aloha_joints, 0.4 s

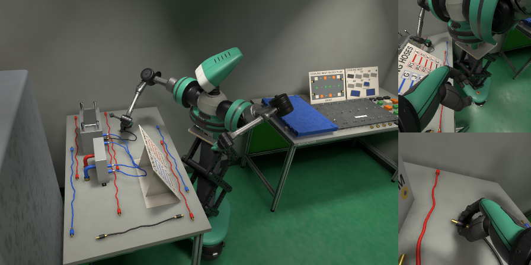R joints -30 97 -7 104 -121 88 -1, 257 -596 866, 12 -31 -94, -82 -57 8, 13, tips 15 31 124, 24 58 126, 6 59 125, -10 40 60, -21 39 55. L joints -2 132 0 117 -20 88 94, 253 291 1143, -35 20 -92, 32 94 9, 29, tips 15 -25 124, 24 -69 125, 7 -68 125, -10 -40 66, -21 -39 60. Torso joints 321. Base. Camera 1307 917 2093, -65 -51 -56, -65 76 8
[-0.035, 2.298, 0.001, 2.050, -0.351, 1.537, 1.646, 0.30, 0.015, -0.025, 0.124, 0.024, -0.069, 0.125, 0.007, -0.068, 0.125, -0.010, -0.040, 0.066, -0.021, -0.039, 0.060, -0.529, 1.694, -0.126, 1.815, -2.106, 1.528, -0.024, 0.14, 0.015, 0.031, 0.124, 0.024, 0.058, 0.126, 0.006, 0.059, 0.125, -0.010, 0.040, 0.060, -0.021, 0.039, 0.055, 0.321, 0.000, 0.000, 0.000]

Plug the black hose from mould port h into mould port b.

[-0.034, 2.297, -0.001, 2.049, -0.352, 1.538, 1.644, 0.30, 0.015, -0.025, 0.124, 0.024, -0.069, 0.125, 0.007, -0.069, 0.125, -0.010, -0.040, 0.066, -0.021, -0.040, 0.059, -0.421, 1.774, -0.250, 1.847, -2.037, 1.495, -0.007, 0.01, 0.017, 0.047, 0.119, 0.022, 0.048, 0.122, 0.005, 0.051, 0.122, -0.010, 0.040, 0.058, -0.021, 0.040, 0.052, 0.321, 0.000, 0.000, 0.000]
